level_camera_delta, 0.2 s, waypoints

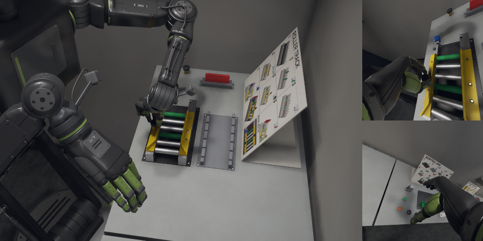R -120 618 459, 0 100 0, 89 0 -47, 96, tips 15 -12 123, 21 106 124, 4 106 125, -13 107 122, -28 104 102. L -80 910 934, -2 100 0, 43 1 -90, 17, tips 25 -32 124, 25 -65 125, 5 -62 125, -10 -43 56, -22 -42 51. Base. Camera 991, 1 70 72, 100 -1 0

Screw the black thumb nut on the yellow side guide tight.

R501500500 L503500500500520499485t489477491i498515495m501510495r500500500l501500500 B500500500
